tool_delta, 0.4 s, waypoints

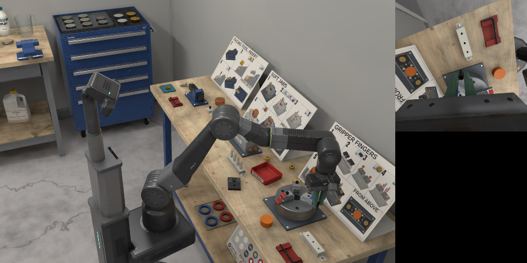R 459 1102 1185, 0 100 -1, -99 0 -15, 12. Base. Camera 2168, 1 56 83, 100 -1 0

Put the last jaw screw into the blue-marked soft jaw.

R426491500500499402488 B500500500
